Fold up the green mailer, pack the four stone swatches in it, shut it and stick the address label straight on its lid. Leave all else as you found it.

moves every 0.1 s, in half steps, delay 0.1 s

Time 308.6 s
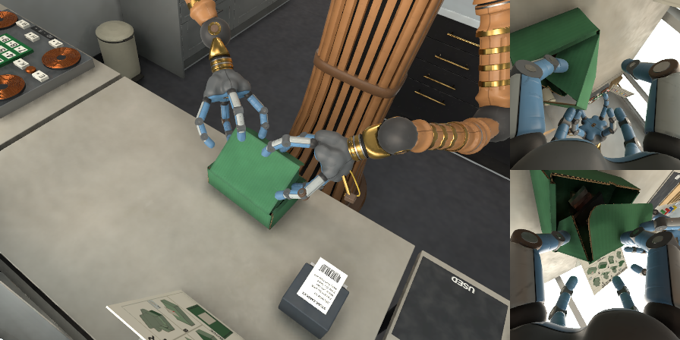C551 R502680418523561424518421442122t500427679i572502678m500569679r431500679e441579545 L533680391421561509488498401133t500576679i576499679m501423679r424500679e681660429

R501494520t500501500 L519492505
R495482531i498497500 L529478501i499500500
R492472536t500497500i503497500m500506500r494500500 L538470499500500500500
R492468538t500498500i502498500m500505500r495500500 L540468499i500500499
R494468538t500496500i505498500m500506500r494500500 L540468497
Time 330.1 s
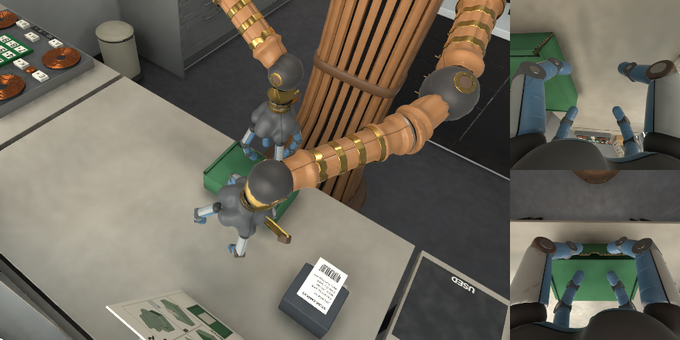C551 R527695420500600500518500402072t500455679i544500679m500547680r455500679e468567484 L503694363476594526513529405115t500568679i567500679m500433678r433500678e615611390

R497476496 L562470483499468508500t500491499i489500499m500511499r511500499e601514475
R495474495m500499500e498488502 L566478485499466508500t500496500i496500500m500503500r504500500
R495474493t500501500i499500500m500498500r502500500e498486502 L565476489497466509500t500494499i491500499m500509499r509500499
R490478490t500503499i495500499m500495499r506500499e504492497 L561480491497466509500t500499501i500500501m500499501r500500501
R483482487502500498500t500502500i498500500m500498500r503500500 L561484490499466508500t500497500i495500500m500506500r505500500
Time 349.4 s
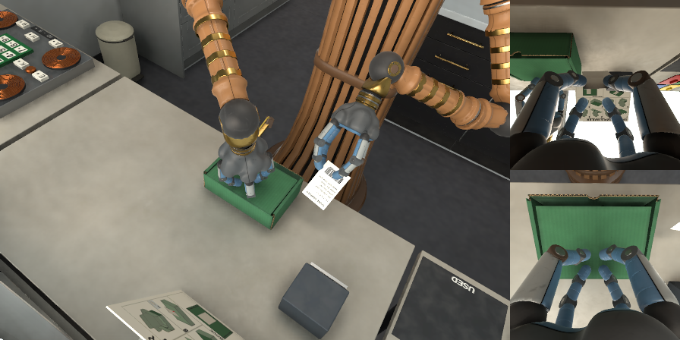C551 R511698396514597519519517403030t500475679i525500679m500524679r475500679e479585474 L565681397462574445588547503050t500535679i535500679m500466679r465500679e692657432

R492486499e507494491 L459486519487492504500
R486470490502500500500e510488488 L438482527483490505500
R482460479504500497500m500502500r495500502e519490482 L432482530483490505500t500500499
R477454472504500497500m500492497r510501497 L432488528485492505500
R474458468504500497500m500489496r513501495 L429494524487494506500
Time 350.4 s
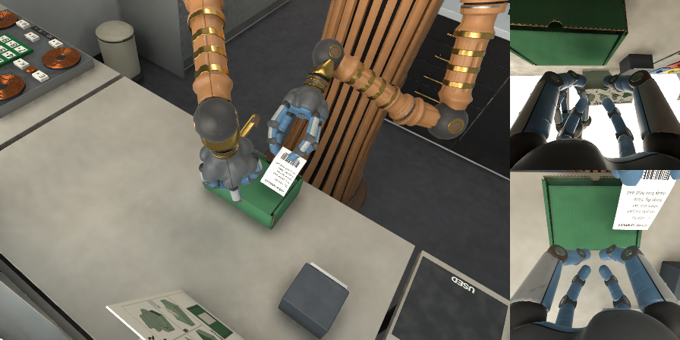C551 R501685383516596523519520404030t500475679i525500679m500525679r475500679e489584466 L532678406466559427584554504050t500535678i535500679m500466679r465500679e651673443

L450510517494500503500
R502498502 L456510514497500505500t500500501
L460512513496500503500
L468510512496500503500
L475508508
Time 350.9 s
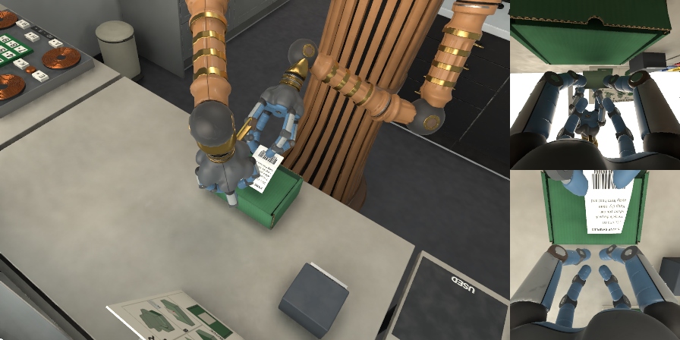C551 R500685381516596523519519404030t500475679i525500679m500525679r475500679e490585465 L519681409466556424584555503050t500535679i535500679m500466679r465500679e640673446

L485504505
hold
L500500502t500500499
hold
hold
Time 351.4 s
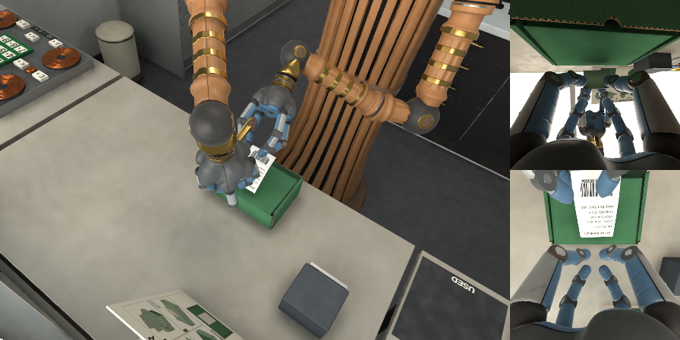C551 R500685381516596523519519404030t500475679i525500679m500525679r475500679e490585465 L516682410465555424583556503050t500535679i535500679m500466679r465500679e638673446

hold
hold
hold
R502498502
hold
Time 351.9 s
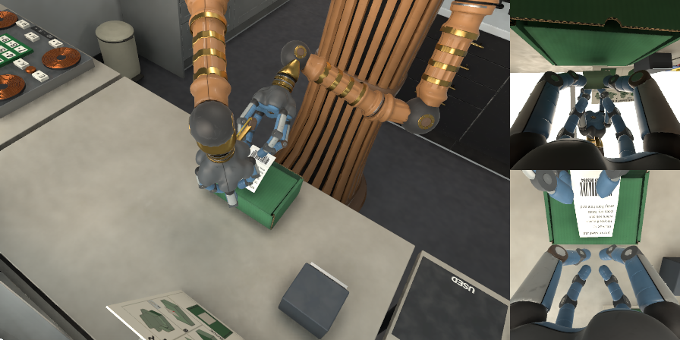C551 R500685381516596523519519404030t500475679i525500679m500525679r475500679e490585465 L516682410465555424583556502050t500535678i535500679m500466679r465500679e638673446

hold
hold
Rt500501500i499500500m500499500r501500500 L500510502498502498500t500499501
Rt500507500i494500500m500494500r507500500 L500522502498504498500
Rt500512500i488500500m500488500r512500500 L500526502498504498500
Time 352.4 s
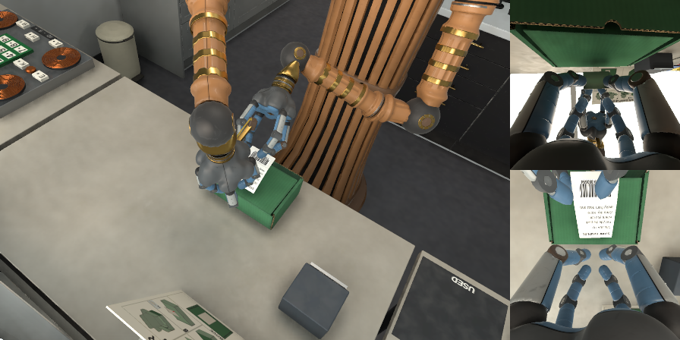C551 R500685381516596523519519404027t500477679i523500679m500524679r477500679e491585465 L515685410465555424583555501049t500534679i535500679m500466679r465500679e639673446

R505500507t500505499i496500499m500496499r504500499 L503524504
R521510525504500497500t500507497i489500495m500490495r511500495e500506500 L505522505502502502500
R536520543507500495500t500502500i497500500m500498500r503500500e491510510 L505518505t500501500
R541526548507500495500t500503501m500498501r503500501e490516510 L508516509502500502500
R538528544507500495500i500500502m500500502e495520507 L508516509503500504500t500501499
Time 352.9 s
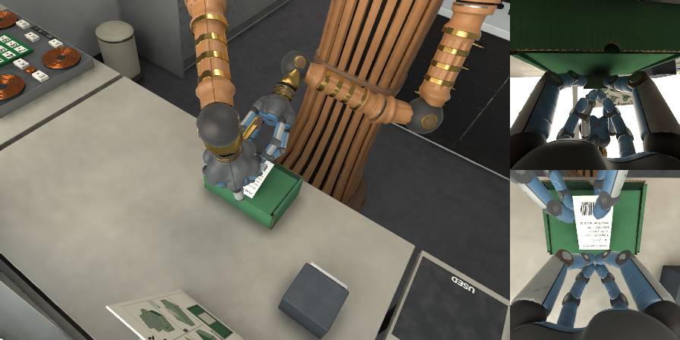C551 R507689388518595526520523405009t500486679i514500678m500515678r486500679e487585468 L516691411463555425583556500049t500535679i535500679m500466679r465500679e643674448

R528530534t500504498i495500497m500495498r506500497 L505514507
R518528523t500510494i485500491m500486492r515500491 L505508503502500502500
R509526515t500500501i500500501m500499500r500500501 L504504501
R504524510t500499501r498500501
R503520506m500501502
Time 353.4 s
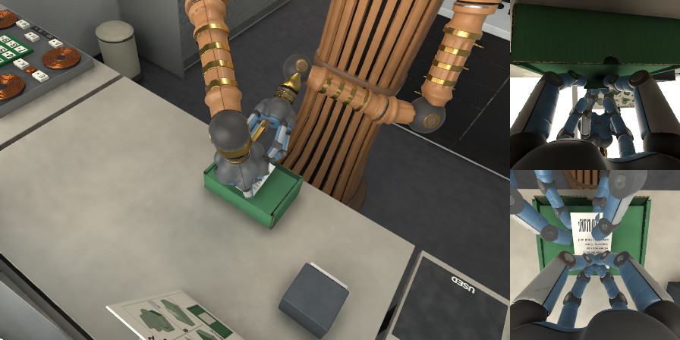C551 R511698394520594528520524405006t500487679i513500679m500513678r487500679e486590470 L517693412462555426582557501050t500535679i535500679m500466679r465500679e645675449

R505516503
R505514503
R503514506i499500499r499501501 Lt500499500
R503514506r498502502
Rm498503502
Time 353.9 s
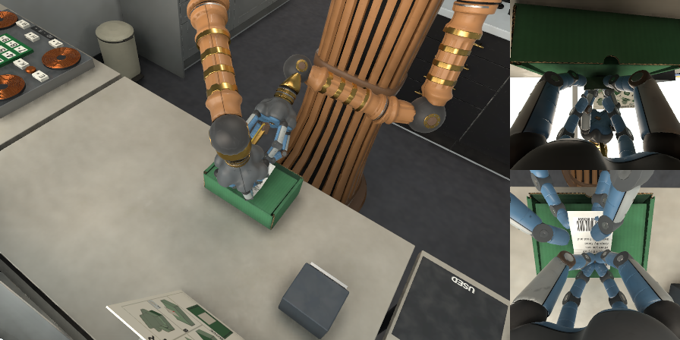C551 R511699393520594528520524405004t500486679i514499679m501510677r489498677e486591469 L517693412462555426582557501050t500535679i535500679m500466679r465500679e645675449

Rr497503502
Rm497504503r497504503
Rm497505503r496504503
hold
Rm496506503r495505503
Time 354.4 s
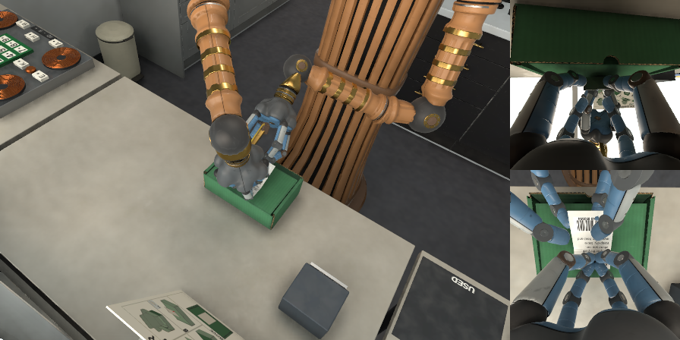C551 R511699393520594528520524405004t500486679i514499679m502510678r489498678e486591469 L517693412462555426582557501050t500535679i535500679m500466679r465500679e645675449

L503500504504500497500t500499500
Rm496507504r494505504 L505500507509500494500
Rr494506504 L505500507511500492500
Rm495508504r493506504 L506500509509500492500t500499500
L506500509507500495500
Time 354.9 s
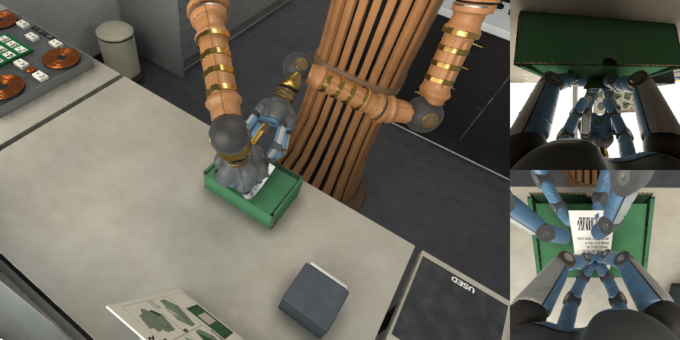C551 R511699393520594528520524405005t500486679i514499679m502511678r490498678e486591469 L517694412464562430585553504050t500535680i535500679m500466679r465500679e643675450

Rm494509504r492507504 L506500509508498497500t500499499
Rr491507504 L505498507506498497500
hold
Rm494510505r491507505
Rm493510505r491508505 Lt500499499
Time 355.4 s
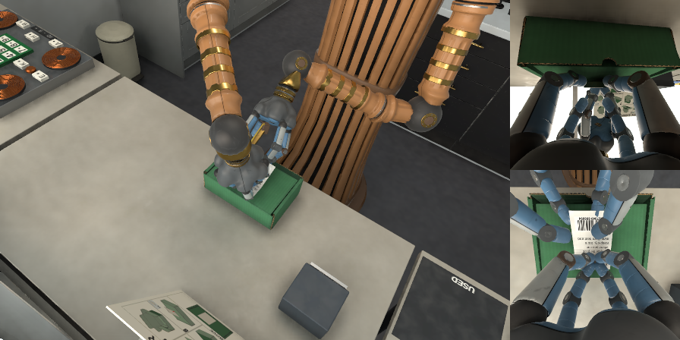C551 R511699394520594528520524405005t500486679i514499679m501511678r489499678e486591469 L518694413466565432585552506050t500535679i535500679m500466679r465500679e642675450

Rr490508505
Rm493511505
Lt500499499
Rm493511505r489508505 L505500505t500501500
L505500507502500498500
Rm493511506 L508500509
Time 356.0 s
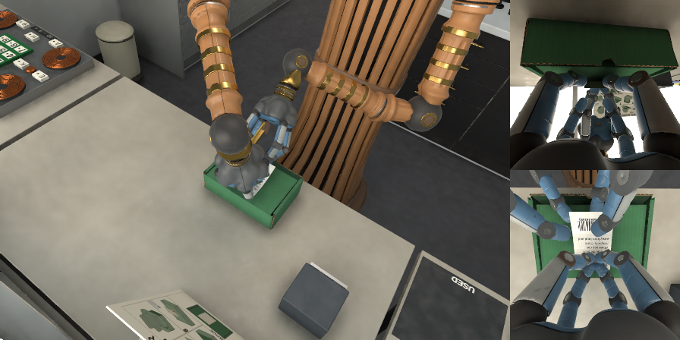C551 R511699394520594528520524405006t500487679i514499679m500512678r488500678e486591469 L519694414466565432586551506049t500534678i535500679m500466679r465500679e642675451

L508500509502500498500
L508498509
Rm493512506r489509506 L505496507504500499500
L505498507
Rm493513506 L505500505
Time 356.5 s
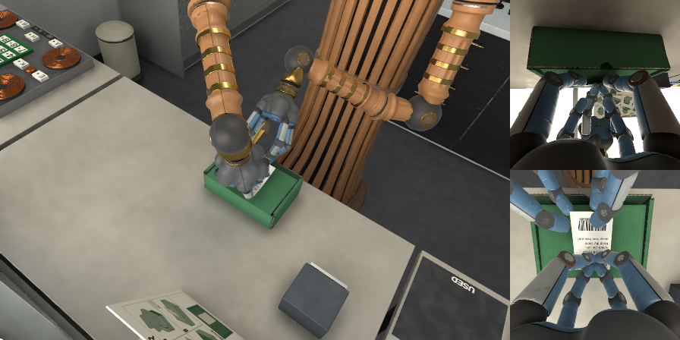C551 R511698394520594528520524405005t500487679i514499679m500511679r488499679e486591469 L520694416467567434586550507049t500535679i535500679m500466679r465500679e643676452

Rr488509505 L502500502500500498500
hold
hold
Rm493514506r487509505 L502500500
R503516504 L504498501
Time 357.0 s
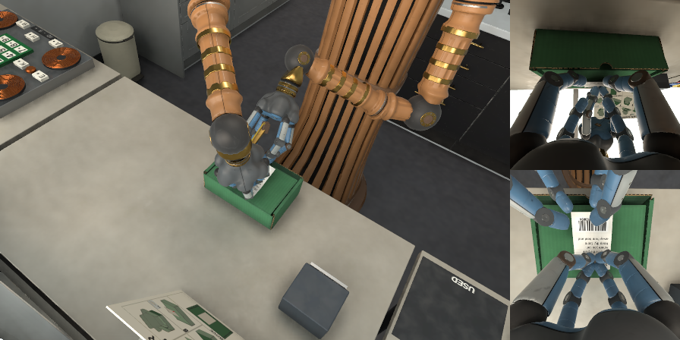C551 R511698394520594528520524405005t500487679i514499679m500511679r488500679e486591469 L520694417467567434587549507049t500535679i535500679m500466679r465500679e643676452

R503506504 L518494511
R501496504t500498499i502501499m494517505r485509505e503494495 L534486521
R500486502t500492500i507500500m495523504r479508504 L552472518e537498490
R501480504498500502500t500487500i513500500m496528502r474505502 L566462507e546490470
R506486511489500508500t500486500i515500500m499526499r474503499 L580460494
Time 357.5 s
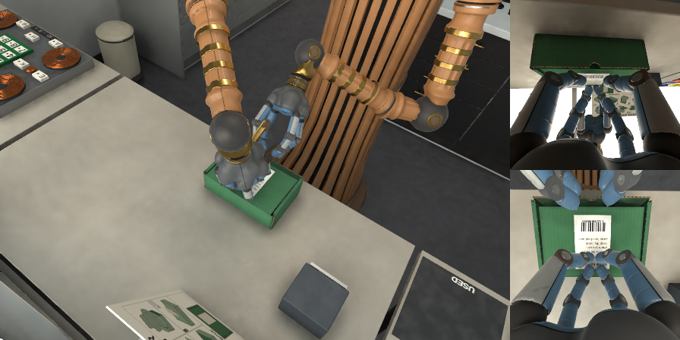C551 R511696394519594528520524405032t500480679i519500678m494531682r470508682e485588470 L531689420467567434586550507049t500535679i535500679m500466679r465500679e651675449

R510492521478500516500m504508498r493495498 L588460483502500500500
R513496526473500519500m505493497r506493497 L590466470504502499500
R513498528473500519500i502500501m505488498r511493498 L589470462506504497500
R513498526472500517500m503490499r509496499e472452523 L588474455508506497500
R514498522474500515500m501495499 L587476449508506497500
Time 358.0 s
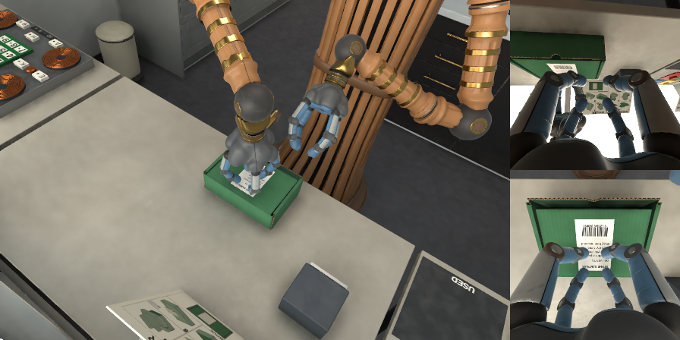C551 R514695399503600504518504402042t500470679i530500679m500532679r468501679e473574478 L555680411464569437587550505049t500535679i535500679m500466679r465500679e676665435

R509498515485500509500r502499500 L588474446508506497500e599452475
L588472444508506497500e601450485
R500508502 L584474447506504497500
R500516500 L580478456506504499500
R501520504 L565482465504504499500
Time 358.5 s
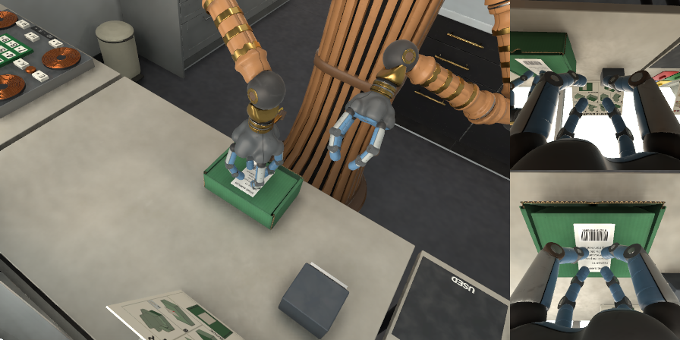C551 R515697400499600498517498402040t500470678i530500679m500530679r470500679e472572479 L578674397462573444588548504049t500535679i535500679m500466679r465500679e705650431

R499516504 L546484472504504499500
R499514504 L522490484
R499512504 L506496497
hold
R499508504i501500500
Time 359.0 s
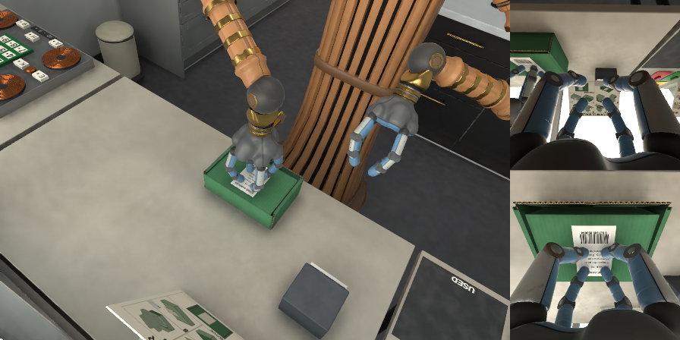C551 R515699400499600498517498402040t500471678i529500679m500530678r470500678e472574479 L584672393461575446588548503049t500535679i535500679m500466679r465500679e712644432

R501492506e502492498
R506476511m501500501e500478500 L500500502e498502498
R514478520 Le498496500
R518496531
R512514524
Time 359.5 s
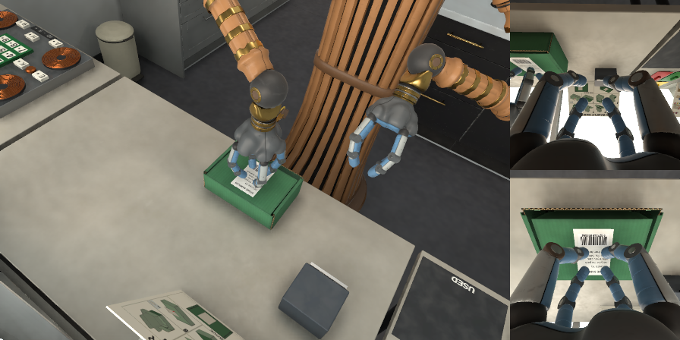C551 R517697404499600498518498402040t500471678i530500679m501530679r470500679e471570480 L585672393461575446588548503049t500535679i535500679m500466679r465500679e713644432

R504518510m499500499
R500520502
R500516500
hold
R501508504m500501501
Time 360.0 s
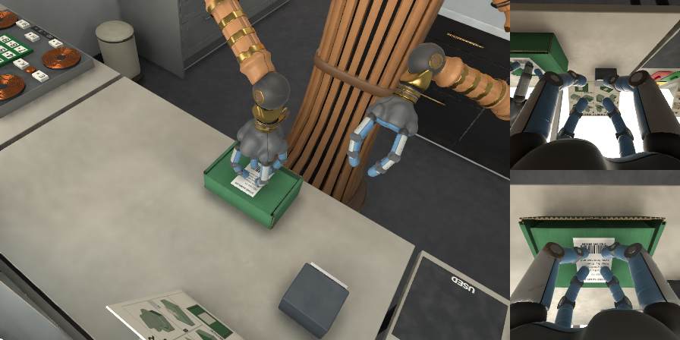C551 R518700405498600498517498402039t500470678i530500678m500529678r471499678e471573480 L585672393461575446588548503049t500535679i535500679m500466679r465500679e712644432

R501492506t500500501i500501501
R504474511r500501501
R509480519e496482503
R515500526
R511514518
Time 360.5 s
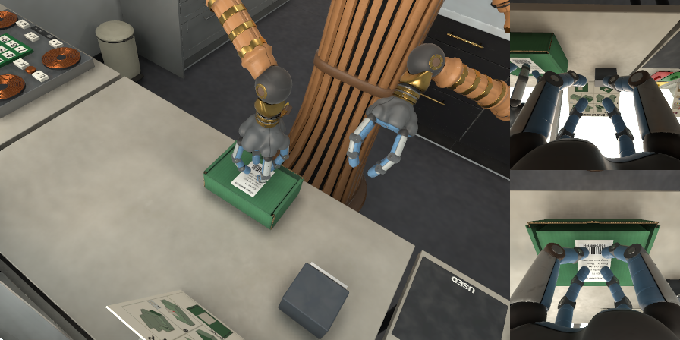C551 R520697408499600498518498402040t500470679i530500679m500530679r470500679e470570481 L584672393461575446588548503049t500535679i535500679m500466679r465500679e713644432

R504518510
R499518504
R496514503
hold
Rr499500500
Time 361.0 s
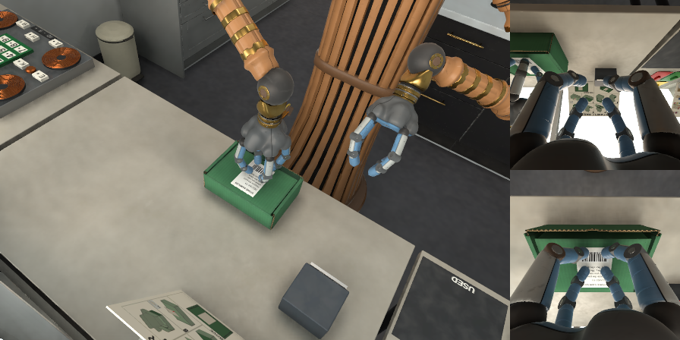C551 R521700409499600498517498402040t500470679i530500679m500530679r471500679e471572481 L585672393461575446588548503049t500535679i535500679m500466679r465500679e712644432

R496514503t500500499i499499500
hold
hold
R497514505
hold
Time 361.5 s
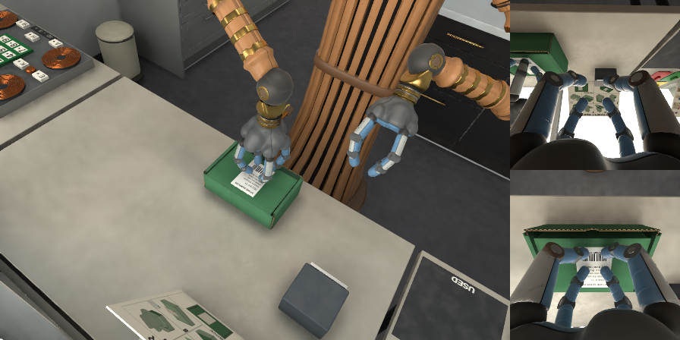C551 R521700408499600498518498402039t500471678i530499679m500529678r471499678e470572481 L585672393461575446588548503049t500535679i535500679m500466679r465500679e712644432

Rt500500501i500501500
Rr498501501 L498498500
Rt500499501 L496498501
Rr498501501
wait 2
R497504505m499501501r498502502
R499492504t500498501
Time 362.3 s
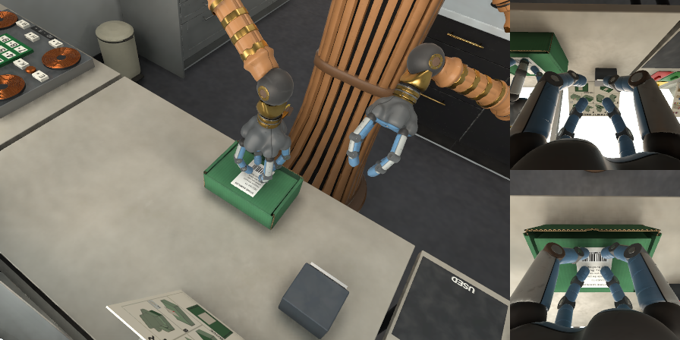C551 R520700408499600498518498402039t500471679i530500679m500530679r471500678e470572481 L584672393461575446588548503049t500535679i535500679m500466679r465500679e712645432

R499478504m499501501e500484498
R499468504t500499500r499500500
R499466504t500501500m500499500r501499499
R501474504
R500484502
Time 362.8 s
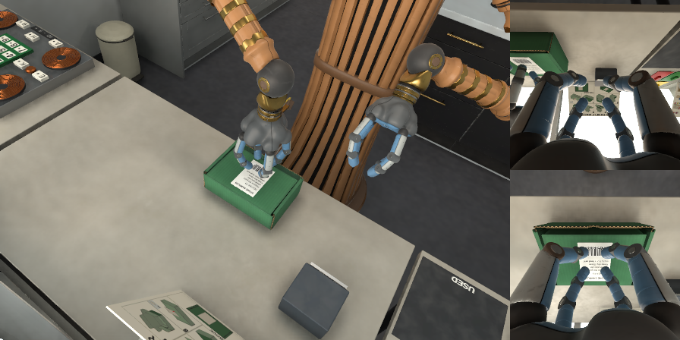C551 R520693409499600498517498402040t500470679i530500679m500530679r470501679e469567482 L584672393461575446588548503049t500535679i535500679m500466679r465500679e712644432

hold
hold
hold
hold
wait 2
R498498502
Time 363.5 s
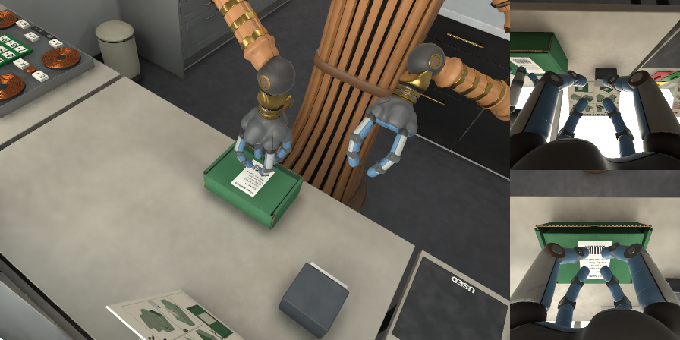C551 R520692408499600498517498402039t500470679i530500679m500530679r470500679e469566482 L584672393461575446588548503049t500535679i535500679m500466679r465500679e712644432

hold
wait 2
R483472531
R465446559e462452549
R455440571498500500500e458442560
R451448571498500502500t500499500i501500501m500501500r499500500e460446564
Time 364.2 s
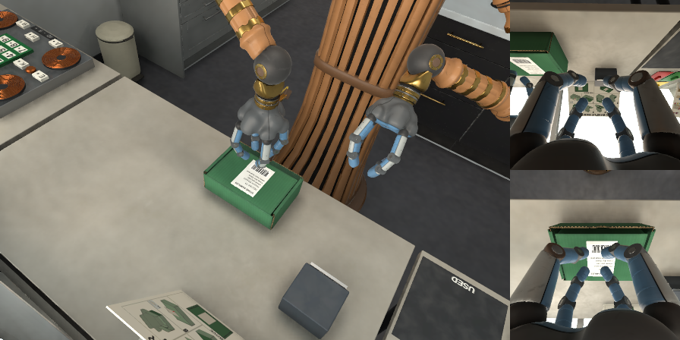C551 R515685416498600497517498402039t500470679i530500679m500530679r470500679e463557491 L584672393461575446588548503049t500535679i535500679m500466679r465500679e712644432

R446460574495500505500i501500501e461452570
R441470579493500505500t500498500i502500500m500502500r498500500e463454577
R437476582491500506500e464456583
R438478586491500508500t500498500m500502500e463466592
R438480588491500508500t500498500i502500500m500502500r498500500e456494609
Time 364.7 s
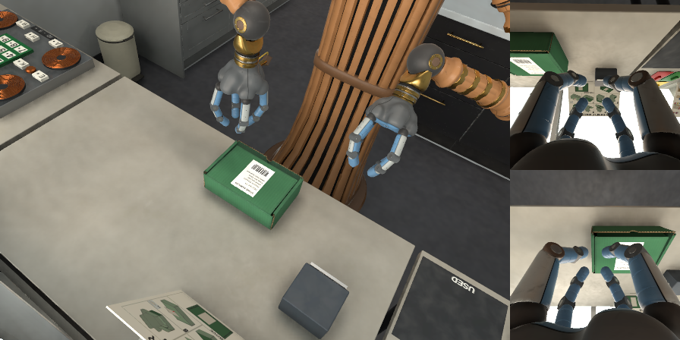C551 R499676436493599490518491402043t500469679i531500679m500531679r468500679e452544514 L584672393461575446588548503049t500535679i535500679m500466679r465500679e712644432

R440480585489500508500e459500615
R443480579489500508500t500498500i502500500m500502500r498500500e473486604
R449480572491500508500i502500500m500502500r498500500e480492597
R461484557493502505500e486500584
R469488542495502505500
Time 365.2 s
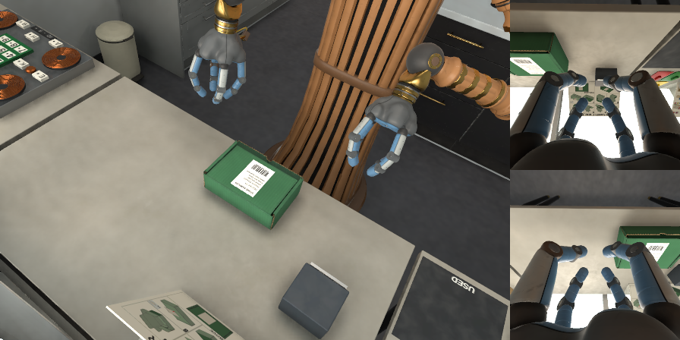C551 R483670457487597480519483403048t500466679i534500679m500534679r466500679e444542544 L584672393461575446588548503049t500535679i535500679m500466679r465500679e712644432

R484494523
hold
hold
hold
R500498502
